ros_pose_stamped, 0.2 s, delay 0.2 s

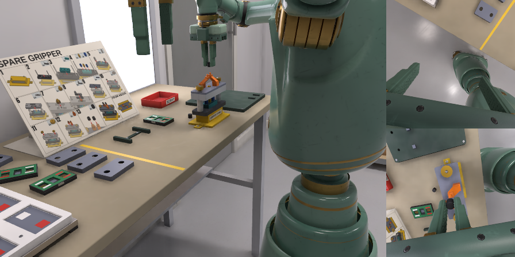R 367 -214 185, -1 -3 -100, -96 28 0, 14. L 338 334 323, 0 0 -100, 0 -100 0, 110. Base. Camera 109 935 400, 25 -90 -35, -97 -26 -4
right_pose: {position: {x: 0.3666, y: -0.2141, z: 0.1852}, orientation: {x: 0.601, y: -0.799, z: 0.009, w: 0.010}}
right_gripper: {position: 0.0141}
left_pose: {position: {x: 0.3379, y: 0.3341, z: 0.3229}, orientation: {x: 1.000, y: 0.000, z: 0.000, w: 0.000}}
left_gripper: {position: 0.1100}
base: {forward: 0.0000, left: 0.0000, turn_left: 0.000}

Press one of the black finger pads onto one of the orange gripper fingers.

right_pose: {position: {x: 0.3662, y: -0.2135, z: 0.1821}, orientation: {x: 0.604, y: -0.797, z: 0.011, w: 0.015}}
right_gripper: {position: 0.0083}
left_pose: {position: {x: 0.3378, y: 0.3343, z: 0.3229}, orientation: {x: 1.000, y: 0.000, z: 0.000, w: 0.000}}
base: {forward: 0.0000, left: -0.0001, turn_left: 0.000}
